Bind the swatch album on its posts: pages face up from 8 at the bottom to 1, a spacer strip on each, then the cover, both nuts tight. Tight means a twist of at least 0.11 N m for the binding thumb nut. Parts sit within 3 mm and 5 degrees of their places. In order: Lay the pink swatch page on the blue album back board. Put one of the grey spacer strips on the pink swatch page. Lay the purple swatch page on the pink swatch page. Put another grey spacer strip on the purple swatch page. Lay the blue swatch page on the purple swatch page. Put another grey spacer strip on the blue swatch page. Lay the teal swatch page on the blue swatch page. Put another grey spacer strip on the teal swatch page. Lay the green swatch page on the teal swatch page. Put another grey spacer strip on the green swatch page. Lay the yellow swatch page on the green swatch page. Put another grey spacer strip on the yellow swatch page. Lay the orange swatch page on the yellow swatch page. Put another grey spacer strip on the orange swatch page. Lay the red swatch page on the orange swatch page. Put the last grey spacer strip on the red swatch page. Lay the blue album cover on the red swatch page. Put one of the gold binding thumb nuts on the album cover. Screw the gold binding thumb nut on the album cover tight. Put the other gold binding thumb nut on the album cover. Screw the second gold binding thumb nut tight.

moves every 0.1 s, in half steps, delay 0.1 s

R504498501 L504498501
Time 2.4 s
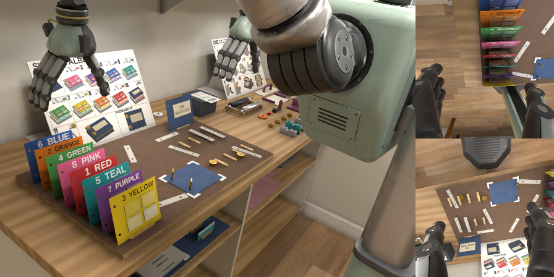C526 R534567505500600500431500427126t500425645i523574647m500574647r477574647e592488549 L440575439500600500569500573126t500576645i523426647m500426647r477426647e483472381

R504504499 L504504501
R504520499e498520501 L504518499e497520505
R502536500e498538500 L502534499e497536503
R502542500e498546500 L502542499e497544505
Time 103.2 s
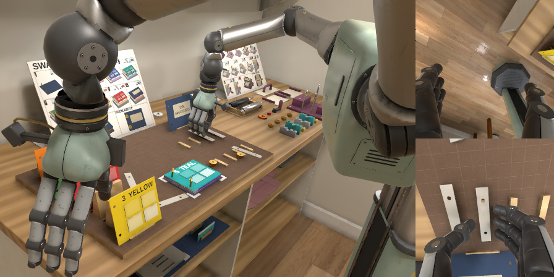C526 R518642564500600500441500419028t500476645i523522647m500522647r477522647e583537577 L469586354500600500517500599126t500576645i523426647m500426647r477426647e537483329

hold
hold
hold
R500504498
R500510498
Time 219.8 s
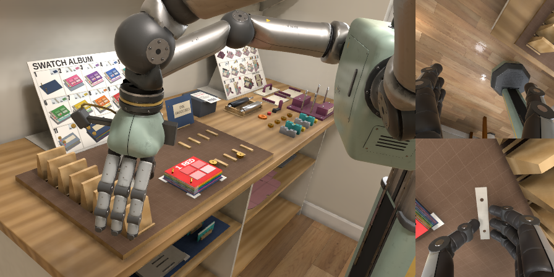C526 R469642473501600500409501459014t500483644i523515646m500515646r477515646e528541510 L484587373500600500516500599126t500576645i523426647m500426647r477426647e552483349

hold
hold
R504500501
hold
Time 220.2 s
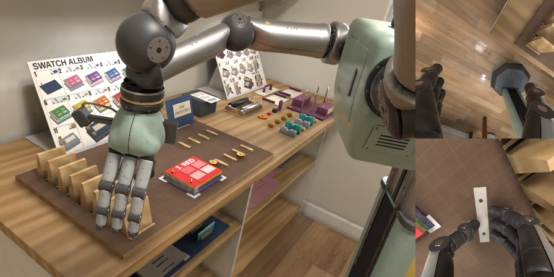C526 R469644474500600500409500459014t500483644i523515646m500515646r477515646e528543509 L484586373500600500517500599126t500576645i523426647m500426647r477426647e552483349

hold
hold
R505498505
R505498505
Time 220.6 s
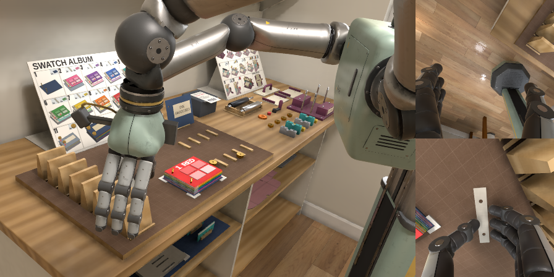C526 R469644474500600500409500459014t500483644i523515646m500515646r477515646e528543509 L484587373500600500516500599126t500576645i523426647m500426647r477426647e552483349

hold
hold
R504506501500502500500
R504512501
R504510501
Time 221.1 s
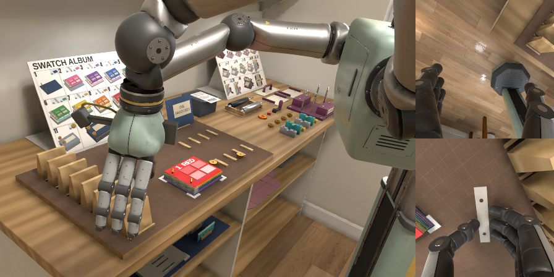C526 R469645474500600500409501459014t500483644i523515646m500515646r477515646e528543510 L484587373500600500516500599126t500576645i523426647m500426647r477426647e552483349

R504504501
R504504501i500499501m500500501r500500501e499500489
Rt500503501i500496501m500496501r500496501
hold
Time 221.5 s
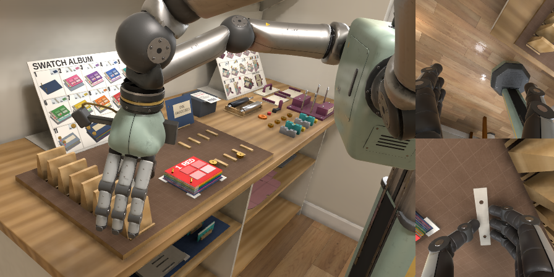C526 R469646474500600500409501460014t500483644i523515646m500515646r477515646e528543509 L484586373500600500516500599126t500576645i523426647m500426647r477426647e552483349

Rt500504500i500496500m500495500r500496500
Rt500501500i500499500m500499500r500499500
Rt500505498i500496499m500497499r500497499
Rt500509496i500494498m500496498r500495498
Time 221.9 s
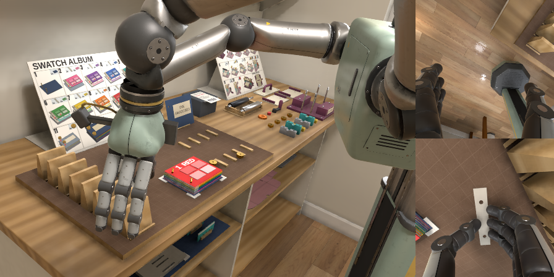C526 R469646474500600500409500460008t500485645i523512647m500511647r477511647e528543509 L484587373500600500516500599126t500576645i523426647m500426647r477426647e552483349

Rt500512495i500493497m500494497r500493497
Ri500495498m500495498
R505502503
R505498503r500496499
R505494503
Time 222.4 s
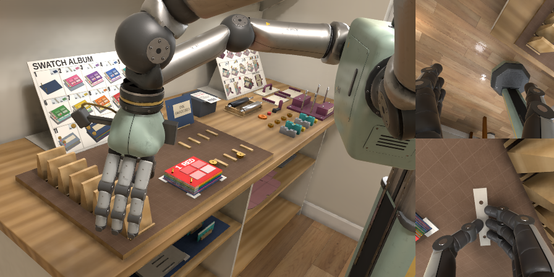C526 R469646474500600500409500460002t500489643i523509646m500509646r477509646e528543509 L484587373500600500516500599126t500576645i523426647m500426647r477426647e552483349

R510484502500496500500
R520472503500492500500
R544462507500482500500
R568454509500470500500
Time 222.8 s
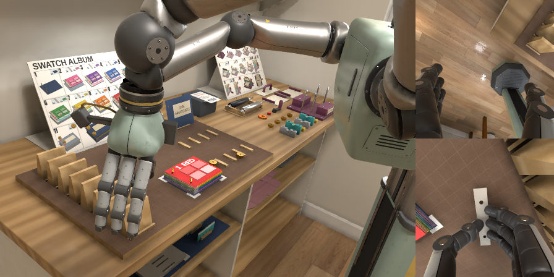C526 R470643474500600501410501457002t500489643i523509646m500509646r477509646e528540512 L484587373500600500516500599126t500576645i523426647m500426647r477426647e552483349

R587454513500462500500r500495498
R601458515498458500500e517450574
R600470512499460498500e517456556
R588484509500464498500
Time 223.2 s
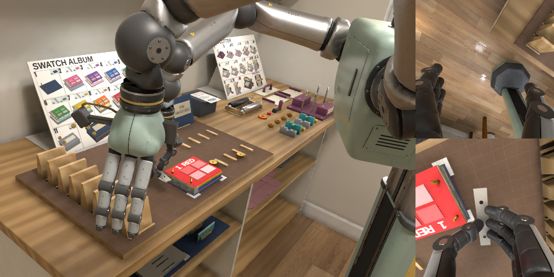C526 R488634476500600500425500434002t500489643i523509646m500509646r477509646e531529529 L484586373500600500516500599126t500576645i523426647m500426647r477426647e552483349

R564498508500472498500
R538504505500484498500
R517506504
R507504504
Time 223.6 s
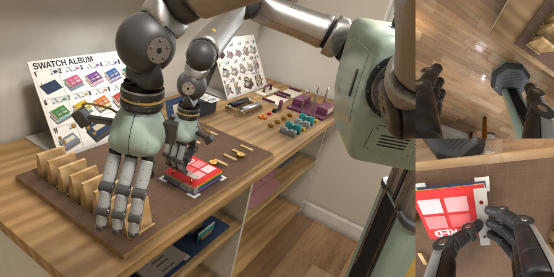C526 R503632478500600500440500420002t500489644i523509646m500509646r477509646e533525536 L484587373500600500516500599126t500576645i523426647m500426647r477426647e552483349

R503502503
R502500500
hold
hold
hold
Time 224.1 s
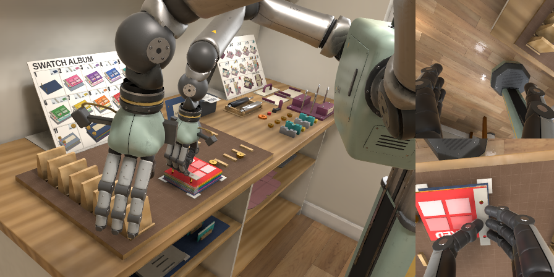C526 R503633478501600501440501420002t500489644i523509646m500509646r477509646e533525536 L484587373500600500516500599126t500576645i523426647m500426647r477426647e552483349

hold
hold
R502498500
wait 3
R500502502500500502500
R500506502
R501508502
R501506502
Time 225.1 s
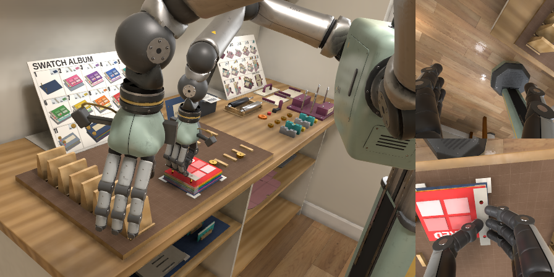C526 R503634478500600501440500420002t500489644i523509646m500509646r477509646e533526536 L484587373500600500516500599126t500576645i523426647m500426647r477426647e552483349

R502504500
R502504500
hold
hold
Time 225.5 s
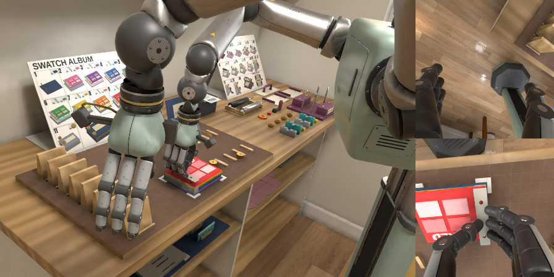C526 R503635478500600501440500420002t500489644i523509646m500509646r477509646e533527535 L484587373500600500516500599126t500576645i523426647m500426647r477426647e552483349

Ri500495498
Rm500496499
Rt500494503i500504502m500502501r500504502
Rt500498501i500503501m500500501r500503501
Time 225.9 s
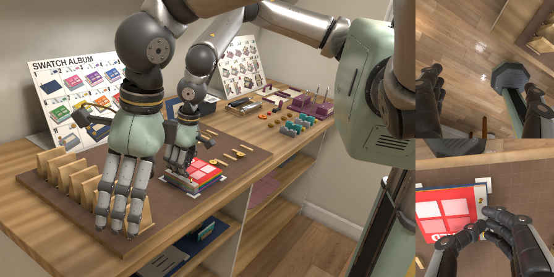C526 R502636478500600500440500420000t500494642i523504644m500508645r477504644e533527535 L484587373500600500516500599126t500576645i523426647m500426647r477426647e552483349

Rt500503499i500500501m500498499r500500501
Rt500507497i500497499m500496498r500497499
hold
Rt500505498m500496499
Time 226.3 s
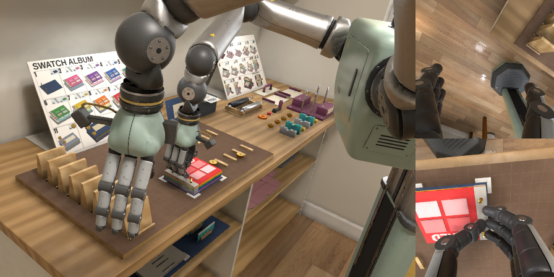C526 R502636478500600500440500420000t500494642i523505645m500508646r477505645e533527535 L484587373500600500516500599126t500576645i523426647m500426647r477426647e552483349

hold
Rt500492503i500508502m500504501r500508502
R502494500t500488503i500511502m500507501r500511502
R503484505
R503466513497494503500
R503448528492488506500t500497501i500502500m500501500r500502500
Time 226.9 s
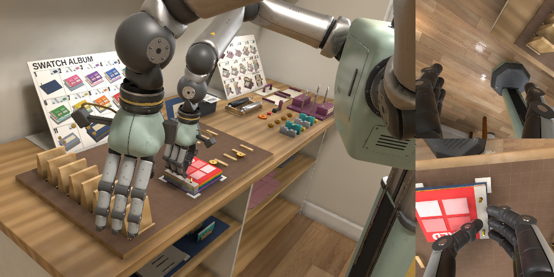C526 R502634478500600500440500420009t500486644i523513646m500514647r477513646e533526536 L484587373500600500516500599126t500576645i523426647m500426647r477426647e552483349

R502426550485480509500t500497500i500503500m500502499r500503500
R503412573481472512500i500502500m500502500e566452609
R508412591480468514500t500498500m500502500e587460624
R510424601480468516500e603476626
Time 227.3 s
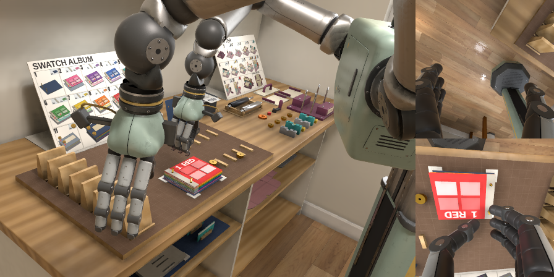C526 R502619488494599490453488412016t500482645i523516646m500516646r477516647e543517554 L484587373500600500516500599126t500576645i523426647m500426647r477426647e552483349

R510440610479468518500e613496619
R508452617481466520500e623514613
R509464622482468522500e621528594
R508472626482468524500e620536579
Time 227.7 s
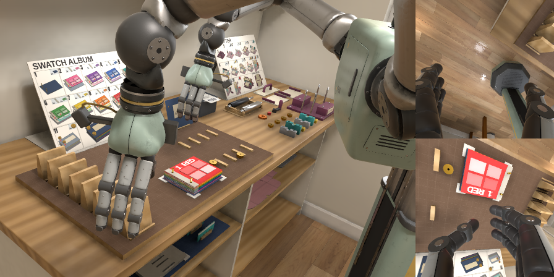C526 R504605511485595472479470407017t500482645i523517647m500517647r477517647e568515580 L484586373500600500516500599126t500576645i523426647m500426647r477426647e552483349

R511476629482468524500
R514480627484470525500
R510488628485472527500
R507494629486472530500
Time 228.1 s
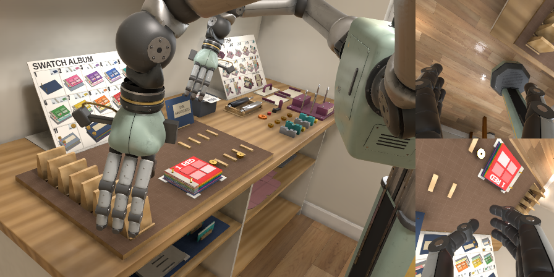C526 R506599539476586455508455411017t500482645i523517647m500517647r477517647e594525595 L484586373500600500516500599126t500576645i523426647m500426647r477426647e551483349

R506502633488472532500
R508510628488474532500
R510518624488476532500e498522500
R511526620490476533500e475518500
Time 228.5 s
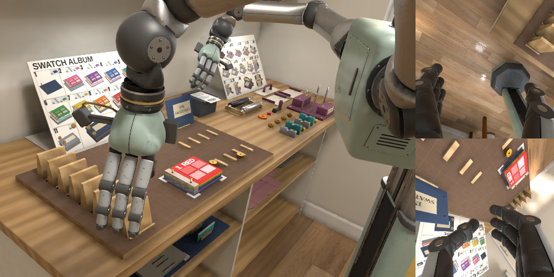C526 R507600568468573440537451421017t500482645i523517647m500517647r477517647e605533599 L484586373500600500516500599126t500576645i523426647m500426647r477426647e551483349

R510538618489478536500e452522494
R509550607489480536500e431526489
R509562589492482533500e428536484
R505564571494486532500
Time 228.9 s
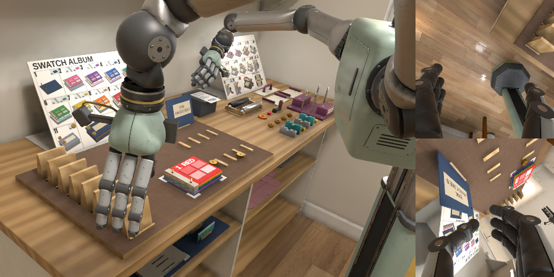C526 R509608594462557427562457434017t500482645i523517647m500517647r477517647e596538597 L484586373500600500516500599126t500576645i523426647m500426647r477426647e551483349

R503564546495488528500
R498566524495492521500
R493550502497496514500
R492530490
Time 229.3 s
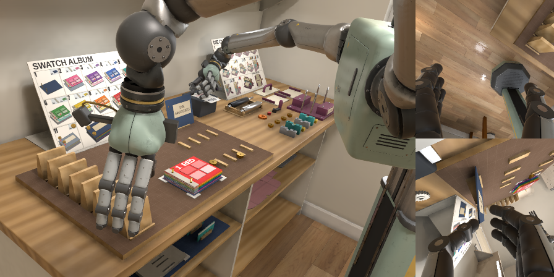C526 R509622605459546421576468443017t500482645i523517647m500517647r477517647e583553593 L484586374500600500516500599126t500576645i523426647m500426647r477426647e552483349

R493510488
hold
hold
R502496499
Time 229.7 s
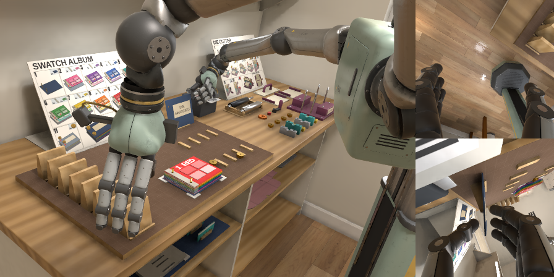C526 R507627604459545421576470443017t500482645i523517647m500517647r477517647e582557591 L484586373500600500516500599126t500576645i523426647m500426647r477426647e552483349

hold
hold
R501496496
R502496492
hold
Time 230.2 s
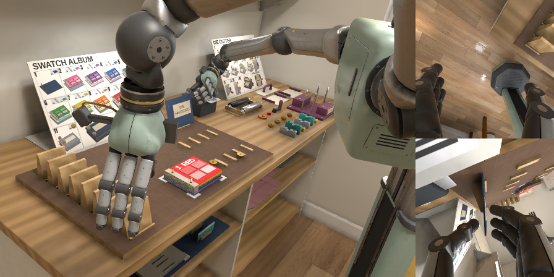C526 R507626604458545421576470443017t500482645i523517647m500517647r477517647e582557591 L484586373500600500516500599126t500576645i523426647m500426647r477426647e552483349

hold
hold
R498498493
R493502486
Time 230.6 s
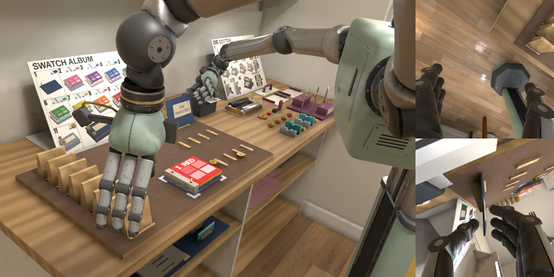C526 R507626604458545421576470443017t500482645i523517647m500517647r477517647e582556592 L484586373500600500516500599126t500576645i523426647m500426647r477426647e552483349

R491508477499500498500
R490512473t500501500i500498500m500498500r500498500
R488510474t500501500i500499500m500499500r500499500
R491508479t500504498i500498499m500498499r500498499
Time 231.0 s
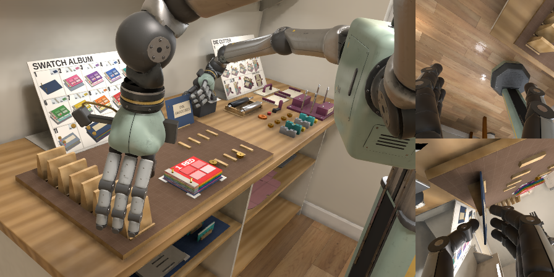C526 R504629599459544420576468443016t500482645i523516647m500516647r477517647e582557591 L484586373500600500516500599126t500576645i523426647m500426647r477426647e552483349

R494506482t500501500i500499500m500499500r500499500
R496506484t500504500i500496500m500496500r500496500
Rm500496500
Rt500503501i500496500m500495500r500495500
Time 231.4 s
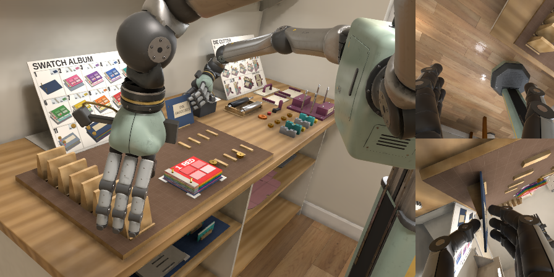C526 R503630597460547422575468442011t500485644i523514646m500514647r477514646e582556592 L484586373500600500516500599126t500576645i523426647m500426647r477426647e551483349

Rt500504500i500495500m500495500r500495500
Rt500504500m500495500r500495500
Rt500505500i500495500m500495500r500495500
Rt500504500i500495500m500495500r500495500
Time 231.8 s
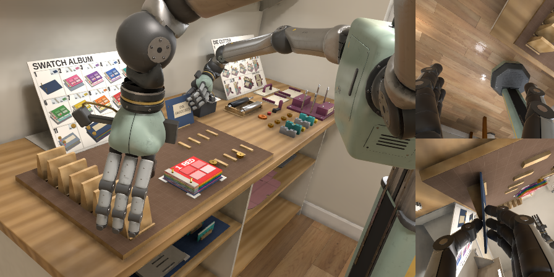C526 R503630597460548422575468442002t500489645i523509646m500509647r477509647e582556592 L484586373500600500516500599126t500576645i523426647m500426647r477426647e551483349

Rt500501500i500498500m500499500r500499500
Rt500505497i500498498m500497498r500497498
Rt500511495i500495497m500494497r500494497
Rt500514493i500493496m500492496r500492496
Rr500493497
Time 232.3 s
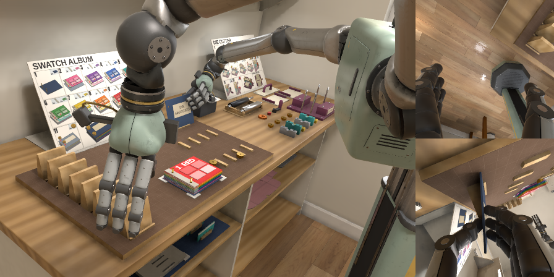C526 R503630597460548422575468443000t500491644i523507646m500507647r477507646e582556591 L484586373500600500516500599126t500576645i523426647m500426647r477426647e551483349

Rm500492497r500492497
hold
R499498494
R499494496i500493498
R500484500
R501460502495500503500
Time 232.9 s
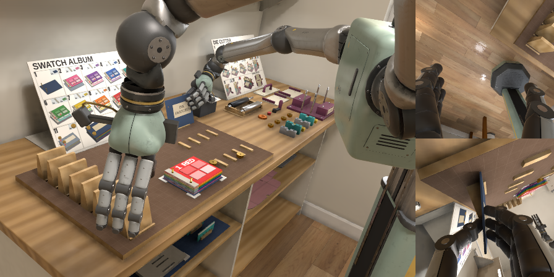C526 R503630597460547421576468443000t500491644i523507646m500507647r477507646e582556592 L484586373500600500516500599126t500576645i523426647m500426647r477426647e551483349

R500438498496500501500
R501436478491502494500
R502446451487504486500
R507472421479504478500
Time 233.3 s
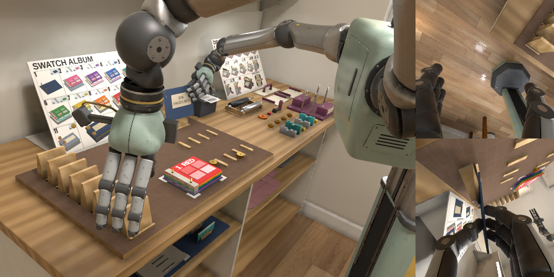C526 R503619595460544420575465444000t500491644i523507647m500507647r477507646e585550594 L484586373500600500516500599126t500576645i523426647m500426647r477426647e552483349

R513494396473504469500
R516510386470504464500
R516514385470504464500
R519514383470504462500
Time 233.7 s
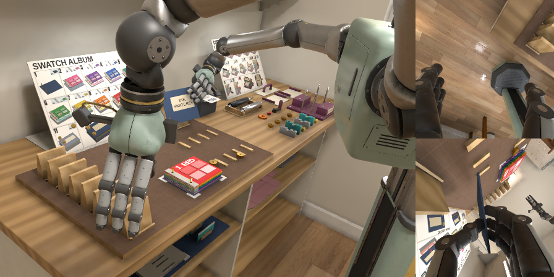C526 R505617575466537413562440450000t500491644i523507647m500507647r477507646e593551596 L484586373500600500516500599126t500576645i523426647m500426647r477426647e552483349

R519514383470504462500
R520514379471502460500
R522514378471502460500
R519514381472500462500
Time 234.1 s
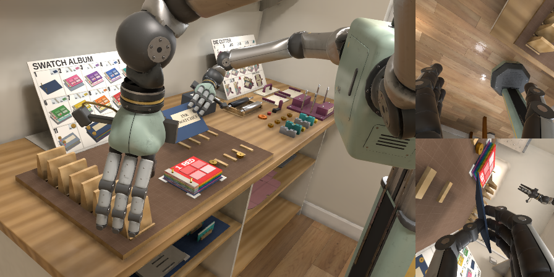C526 R509620549473526407539415465000t500491644i523507647m500507647r477507646e599560596 L484586373500600500516500599126t500576645i523426647m500426647r477426647e552483349

R519516383473500460500
R522516380473498460500
R524516384475498461500
R521518400478498466500
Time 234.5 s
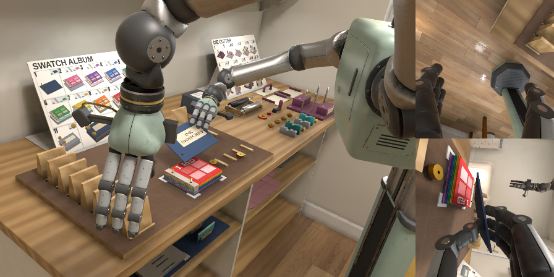C526 R513623523480514403510402484000t500491644i523507647m500507647r477507646e600571593 L484586373500600500516500599126t500576645i523426647m500426647r477426647e551483349

R514518425484498473500e484538480
R510516451490498483500
R505510479496498493500
hold
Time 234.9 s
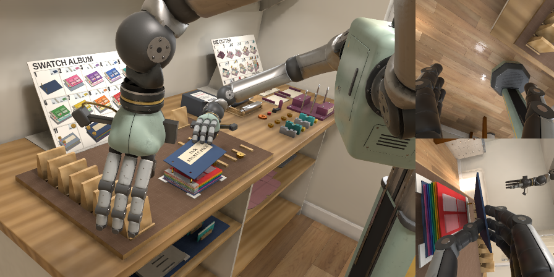C526 R516627505484505401490401496000t500491644i523507647m500507647r477507646e598580589 L484586373500600500516500599126t500576645i523426647m500426647r477426647e551483349

hold
hold
Ri500492496m500492496r500493497
hold
R502500500
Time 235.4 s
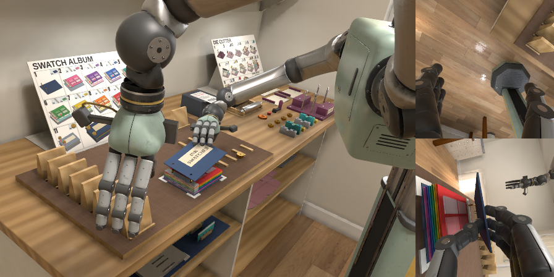C526 R516627505484505401489401497000t500491644i523507647m500507647r477507646e598581588 L484586373500600500516500599126t500576645i523426647m500426647r477426647e551483349

hold
hold
R502498500
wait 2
R502500500498500500500
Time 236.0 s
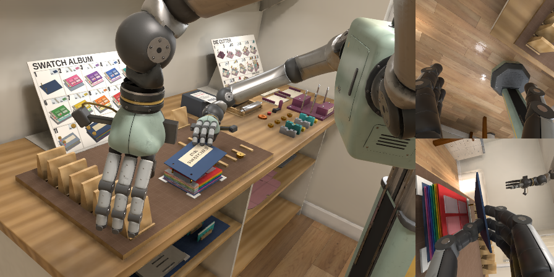C526 R516628505484505401489401497000t500491644i523507646m500507646r477507646e598581588 L484586373500600500516500599126t500576645i523426647m500426647r477426647e551483349

R502500500499498498500
R500502500499498496500
R500504500499498496500
R500508498
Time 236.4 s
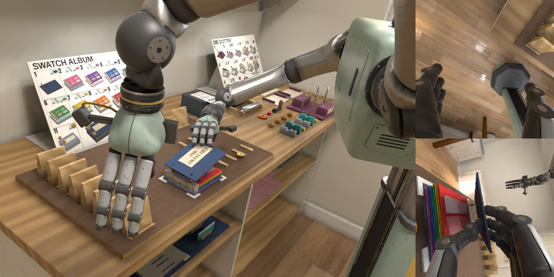C526 R516628505485504401486401498000t500491644i523507646m500507646r477507646e597581588 L484586373500600500516500599126t500576645i523426647m500426647r477426647e551483349

R500510498500498498500
R502512499504498501500
R502514500508498502500t500509496i500494497m500494497r500494497
R503514503514498501500t500503499i500498499m500498499r500498499
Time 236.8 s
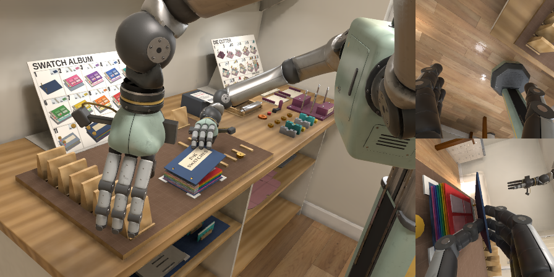C526 R516631505487506401486401496000t500491644i523507646m500507646r477507646e595581587 L484586373500600500516500599126t500576645i523426647m500426647r477426647e551483349

R503512503518496502500t500498501i500502501m500501501r500501501
R503512503516496504500t500497501i500504501m500503501r500503501
R501510502509498504500t500496501m500504501r500504501
R502508500505498503500t500497500i500503500m500503500r500503500
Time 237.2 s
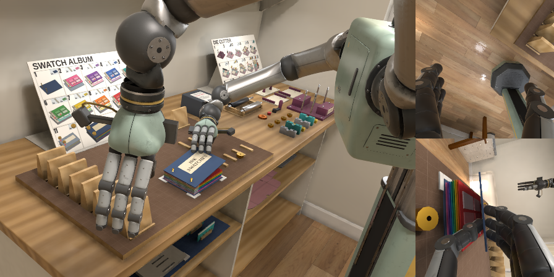C526 R516635506489516402488402485000t500490644i523508647m500508647r477508647e593579588 L484586373500600500516500599126t500576645i523426647m500426647r477426647e551483349

R502504500t500495500i500505500m500505500r500505500
R502500499501500502500m500505500r500505500
hold
Ri500502500
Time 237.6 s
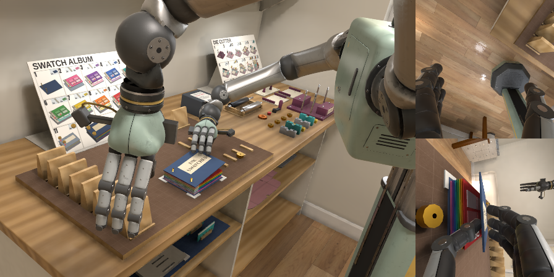C526 R516636506489518402490402483008t500486644i523512646m500513647r477513647e592578588 L484586373500600500516500599126t500576645i523426647m500426647r477426647e551483349

R502500499
hold
hold
hold
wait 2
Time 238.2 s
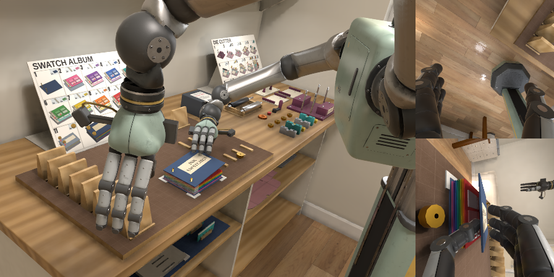C526 R517636506489518402490402483011t500485644i523514646m500514647r477514647e593578588 L484586373500600500516500599126t500576645i523426647m500426647r477426647e551483349

Rt500499501
hold
hold
hold
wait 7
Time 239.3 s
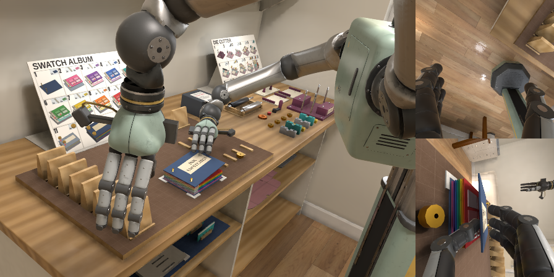C526 R517636506489518402490402483011t500485645i523514646m500514647r477514647e593578588 L484586373500600500516500599126t500576645i523426647m500426647r477426647e551483349

hold
hold
hold
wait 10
R500498498
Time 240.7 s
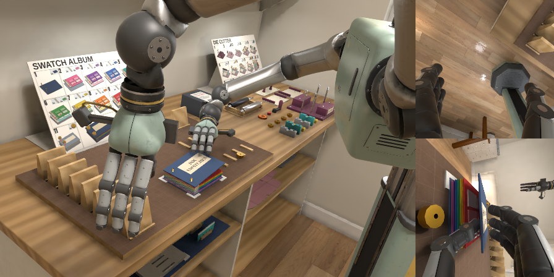C526 R517636506489518402490402483011t500485645i523514646m500514647r477514647e593578588 L484586373500600500516500599126t500576645i523426647m500426647r477426647e551483349

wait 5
R502498499
hold
hold
hold
